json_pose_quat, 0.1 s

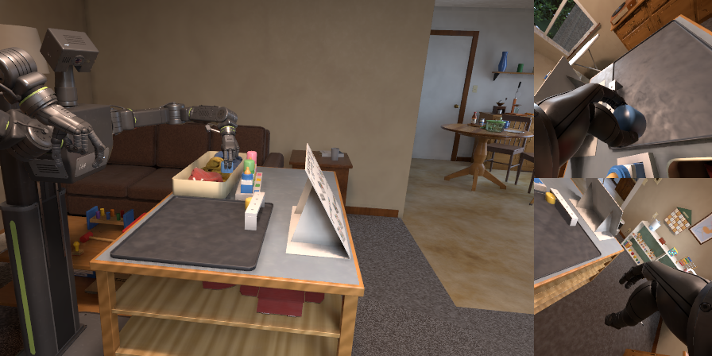R 384 -472 333, 0 0 -100, 96 29 0, 56, tips 13 5 105, 20 74 105, 5 74 105, -9 34 55, -18 33 50. L 534 240 166, 0 -1 -100, -37 93 -1, 41, tips 12 -12 105, 20 -65 105, 5 -66 106, -9 -35 47, -18 -35 43. Base. Camera 839 -1154 521, -10 96 -27, 99 11 4
{"right": {"position": [0.384, -0.472, 0.333], "rotation": [0.001, 0.594, 0.804, -0.001], "gripper": 0.056, "thumb": [0.013, 0.005, 0.105], "index": [0.020, 0.074, 0.105], "middle": [0.005, 0.074, 0.105], "ring": [-0.009, 0.034, 0.055], "little": [-0.018, 0.033, 0.050]}, "left": {"position": [0.534, 0.240, 0.166], "rotation": [0.002, 0.187, -0.982, 0.003], "gripper": 0.041, "thumb": [0.012, -0.012, 0.105], "index": [0.020, -0.065, 0.105], "middle": [0.005, -0.066, 0.106], "ring": [-0.009, -0.035, 0.047], "little": [-0.018, -0.035, 0.043]}, "base": [0.000, 0.000, 0.000]}

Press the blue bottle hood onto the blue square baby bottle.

{"right": {"position": [0.384, -0.473, 0.333], "index": [0.020, 0.073, 0.105], "little": [-0.017, 0.033, 0.050]}, "left": {"position": [0.575, 0.286, 0.186], "rotation": [-0.002, 0.243, -0.970, 0.000], "gripper": 0.026, "thumb": [0.014, -0.037, 0.099], "index": [0.019, -0.053, 0.103], "middle": [0.005, -0.053, 0.102], "little": [-0.018, -0.034, 0.044]}}
